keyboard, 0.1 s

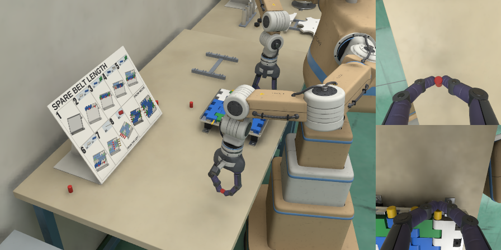R 295 908 1355, 0 100 -1, 91 0 -41, 0, tips 0 -8 146, 0 4 147. L 104 907 858, -10 99 -5, -84 -6 55, 7, tips 0 12 145, 0 -11 146. Base. Camera 1830, 0 61 79, 100 0 0

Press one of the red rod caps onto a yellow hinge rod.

L> d3 r1 w13 i3 q1 l2 x7
